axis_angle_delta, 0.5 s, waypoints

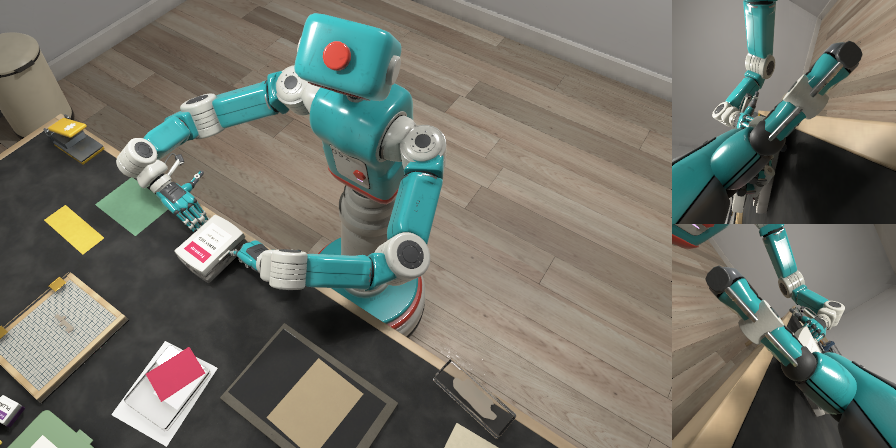R 395 -168 2, 1 32 -95, 2 95 32, 56, tips 80 1 21, 14 69 82, 2 65 83, -9 69 81, -19 69 67. L 412 -7 4, 16 -31 -94, 36 90 -24, 33, tips 81 -1 21, 9 -62 84, 3 -27 42, -6 -25 39, -17 -66 69. Camera 748 438 872, -47 -35 -81, -59 81 0

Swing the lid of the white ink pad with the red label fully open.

right position: 0.0 -0.5 -0.2; rotation: -0.72 0.11 0.68 0.3; gripper: 5.8; thumb: 0.1 -0.1 0.0; index: 0.0 0.1 0.0; middle: 0.0 0.5 -0.1; ring: 0.0 0.1 -0.1; little: 0.1 0.0 0.0
left position: 0.9 0.3 0.3; rotation: 0.15 -0.26 -0.95 14.7; gripper: 4.3; thumb: 0.0 0.0 0.0; index: 1.1 -2.1 -0.8; middle: 0.0 0.0 0.0; ring: 0.0 0.0 0.1; little: 0.0 0.0 0.0
